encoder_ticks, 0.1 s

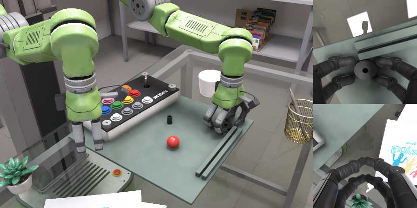R joints 9 -26 86 49 55 -144 91, 461 -262 113, -3 -2 -100, 73 -68 -1, 0, tips 18 -5 147, 18 6 147, -18 6 146, -18 -4 146. L joints -11 42 17 27 148 103 -131, 649 87 6, 0 0 -100, -34 -94 0, 33, tips 19 24 130, 18 -24 131, -18 -24 131, -18 24 131. Torso joints 664. Base. Camera 871 -600 551, -47 69 -55, 84 55 -2
2147,1751,3032,2608,2679,411,3081,0,18,-5,147,18,6,147,-18,6,146,-18,-4,146,1923,2526,2236,2356,3729,3219,555,33,19,24,130,18,-24,131,-18,-24,131,-18,24,131,664,0,0,2048

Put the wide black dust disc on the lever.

2147,1752,3032,2608,2679,411,3081,0,18,6,142,18,-8,140,-18,-6,140,-18,9,140,1923,2527,2234,2356,3730,3218,556,27,19,19,130,18,-20,131,-18,-20,131,-18,21,131,664,0,0,2048
